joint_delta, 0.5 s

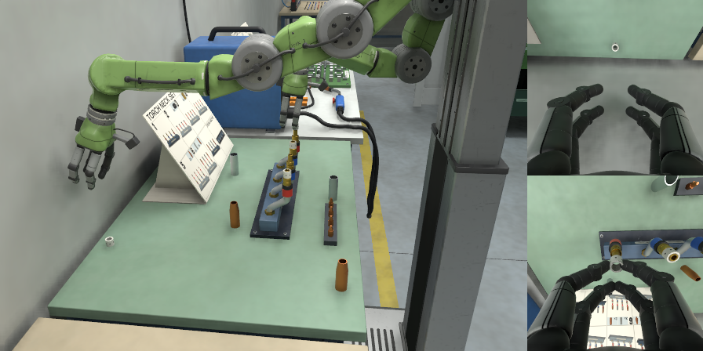R joints -10 -47 50 110 131 131 51, 334 -161 191, 15 0 -99, 0 100 0, 11, tips 18 -13 146, 18 15 146, -18 5 147, -18 -6 147. L joints 3 46 11 36 157 83 63, 762 225 193, 37 0 -93, 0 100 0, 34, tips 18 25 147, 18 -25 147, -18 -25 147, -18 25 146. Torso joints 847. Base. Camera 230 1089 652, 13 -88 -45, -99 -13 -3

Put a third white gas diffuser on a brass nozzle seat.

R501503492501506491505489t500504498i500493498m500490495r500511495 L500500500500500500500501t500501500i500500500m500500500r500500501 B500500500
